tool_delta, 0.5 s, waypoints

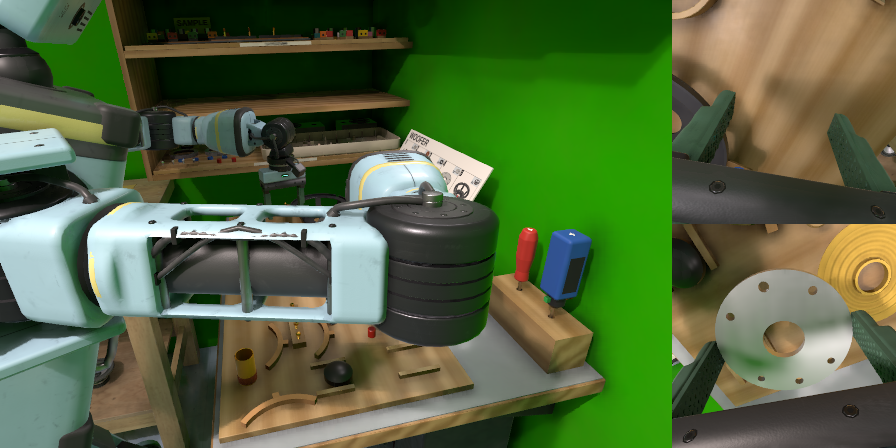R 56 402 572, 0 100 0, 0 0 100, 103. L -147 408 979, 0 100 -1, -91 0 -42, 76. Base. Camera 505, -1 42 91, 100 3 0

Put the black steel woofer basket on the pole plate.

R500500499500500500490 L469486498500500500500 B500500500
